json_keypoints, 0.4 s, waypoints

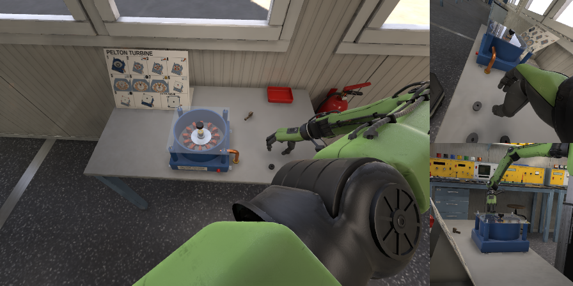R 262 -495 101, -1 12 -99, 88 47 5, 43, tips 15 18 124, 23 76 125, 6 76 125, -10 40 66. Base. Head -37 57. Camera 105 -43 778, 43 -33 -84, -61 -80 0
{"arm": {"points": [262.7, -509.0, 220.3, 233.9, -509.8, 99.6, 289.7, -480.1, 102.7], "thumb": [15.4, 17.7, 123.9], "index": [23.5, 75.8, 125.1], "middle": [6.1, 76.0, 125.5], "ring": [-9.9, 40.5, 66.3]}, "base": [0.0, 0.0, 0.000], "head": [-0.651, 1.001]}

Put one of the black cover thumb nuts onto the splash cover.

{"arm": {"points": [191.6, -526.9, 161.2, 160.9, -533.2, 41.1, 222.4, -518.8, 41.3], "thumb": [15.5, 17.4, 123.9], "index": [23.6, 75.9, 125.1], "middle": [6.0, 76.1, 124.6], "ring": [-9.9, 40.5, 66.4]}}
